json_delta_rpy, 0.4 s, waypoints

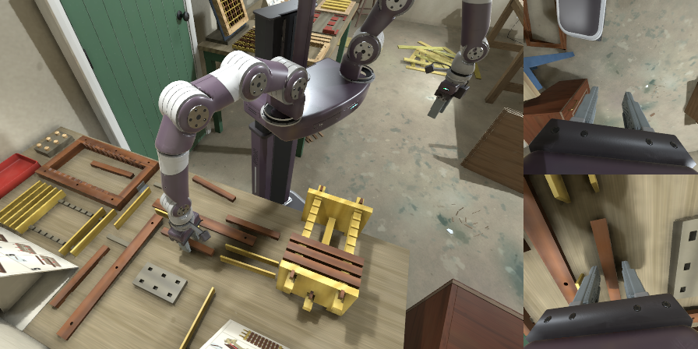R 84 -587 26, 0 0 -100, 44 -90 0, 40. L 332 327 274, 0 0 -100, 0 100 0, 44. Base. Camera 549 -688 845, -50 43 -75, 64 77 2

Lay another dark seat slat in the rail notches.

{"right": {"position": {"x": 0.3, "y": 0.6, "z": 0.0}, "grip": 0.00}, "left": {"position": {"x": 0.0, "y": 0.2, "z": 0.0}}}
